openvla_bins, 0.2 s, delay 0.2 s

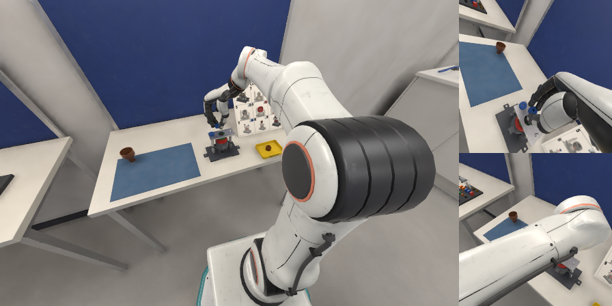R -53 -132 690, -1 70 72, -80 -43 41, 15, tips 22 49 176, 34 85 178, 8 86 178, -14 61 79, -31 59 72. Camera 592, 0 -70 -72

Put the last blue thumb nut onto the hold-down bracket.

143 129 139 128 121 121 2 128 128 128 128 128 128 128 128 128 128 128 128 128 128 128
